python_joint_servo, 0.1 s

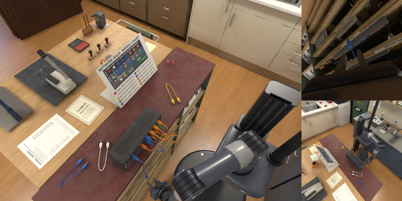R joints 25 84 87 89 -50 2, 358 -327 730, -22 -75 -63, 89 -42 18, 33. Torso joints 583. Base. Camera 619 -158 2005, -47 -33 -82, -58 82 0
arm.servo_j([0.433, 1.463, 1.522, 1.550, -0.881, 0.038])
arm.gripper.move(0.033)
torso.move(0.583)
base.move(0.000, 0.000, 0.000)

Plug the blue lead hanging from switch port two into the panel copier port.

arm.servo_j([0.506, 1.462, 1.521, 1.493, -0.772, -0.026])
